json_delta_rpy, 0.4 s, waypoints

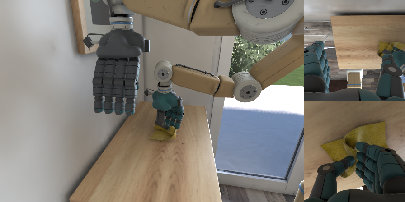R 585 -263 1006, -7 -15 -99, -43 -89 17, 1, tips 0 -12 176, 43 15 183, 14 15 183, -14 15 183, -43 15 183. L 686 -5 1245, 0 0 -100, 0 -100 0, 156, tips 0 97 180, 43 -93 183, 14 -93 183, -14 -93 183, -43 -93 183. Camera 506 472 1423, 19 -91 -38, -98 -20 0

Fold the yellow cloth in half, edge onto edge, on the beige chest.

{"right": {"position": {"x": 2.8, "y": 2.9, "z": -4.9}, "rotation": {"roll": -4.1, "pitch": 2.1, "yaw": -0.2}, "grip": 0.00, "thumb": {"thumb_x": 0.0, "thumb_y": 7.0, "thumb_z": -3.0}, "index": {"index_x": 0.0, "index_y": -4.0, "index_z": -2.0}, "middle": {"middle_x": 0.0, "middle_y": -4.0, "middle_z": -2.0}, "ring": {"ring_x": 0.0, "ring_y": -4.0, "ring_z": -2.0}, "little": {"little_x": 0.0, "little_y": -4.0, "little_z": -2.0}}, "left": {"position": {"x": 0.3, "y": -0.1, "z": -0.1}}}
